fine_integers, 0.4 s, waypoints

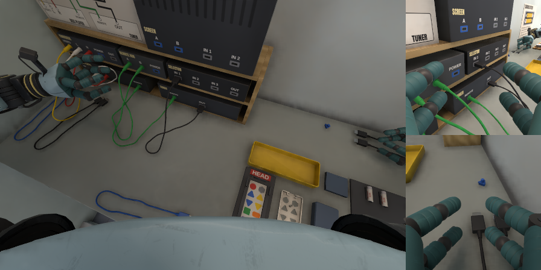R 346 -551 852, 45 83 -32, 88 -48 0, 24, tips 19 -20 131, 19 20 131, -19 21 131, -19 -20 131. L 478 269 992, 29 -96 0, -96 -29 0, 59, tips 19 38 131, 19 -38 131, -19 -38 131, -19 38 131. Base. Head 0 60. Camera 118 -1 1296, 49 0 -87, 0 -100 0
34636,-55116,85223,-18612,-11027,-13309,2406,1858,-2010,13116,1857,2017,13074,-1857,2061,13095,-1857,-2042,13100,47848,26903,99152,14196,-10574,14192,5937,1854,3761,13124,1857,-3797,13116,-1857,-3758,13103,-1857,3759,13090,0,0,0,10,10520

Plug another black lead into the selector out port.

35828,-54903,84277,-18114,-11461,-12965,2347,1858,-1927,13116,1857,2006,13079,-1857,1973,13096,-1857,-1953,13101,47839,26908,99148,14184,-10570,14199,5985,1854,3749,13126,1857,-3834,13117,-1857,-3765,13105,-1857,3720,13093,-6,24,3,8,10519
